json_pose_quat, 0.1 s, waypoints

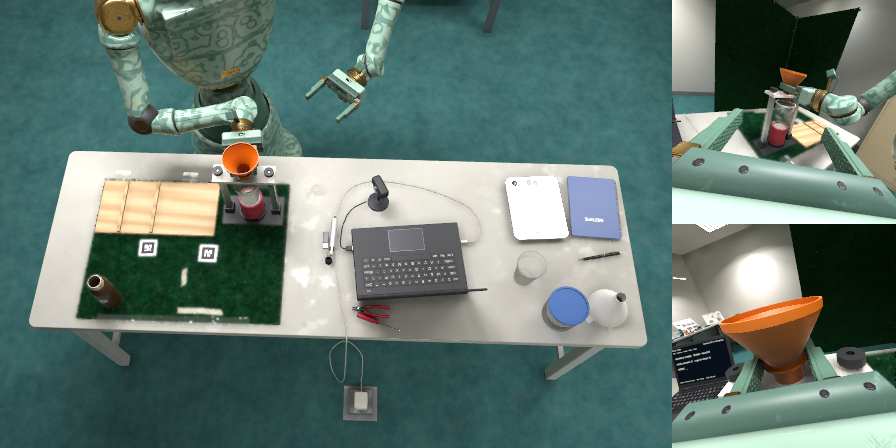R 510 -99 265, 93 -36 4, -36 -93 -1, 52. L 409 196 255, 37 -93 2, -93 -37 1, 110. Base. Camera 1413 -251 1801, -38 18 -91, 44 90 0
{"right": {"position": [0.510, -0.099, 0.265], "rotation": [0.127, 0.680, -0.131, 0.711], "gripper": 0.052}, "left": {"position": [0.409, 0.196, 0.255], "rotation": [0.402, 0.580, -0.390, 0.591], "gripper": 0.110}, "base": [0.000, 0.000, 0.000]}

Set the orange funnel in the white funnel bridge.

{"right": {"position": [0.509, -0.100, 0.253], "rotation": [0.124, 0.684, -0.134, 0.706], "gripper": 0.043}, "left": {"rotation": [0.403, 0.582, -0.389, 0.589]}}
